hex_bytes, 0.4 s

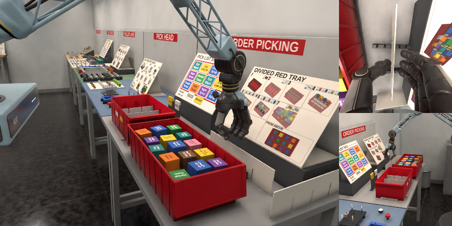R 251 371 891, 13 99 6, 90 -15 42, 21, tips 0 -23 176, 30 21 178, 0 21 178, -30 21 178. Base. Camera 508, 1 31 95, 100 -2 0

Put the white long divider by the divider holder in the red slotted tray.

8137DE96C800800800DC6800800800800800800800800800800800800800800800
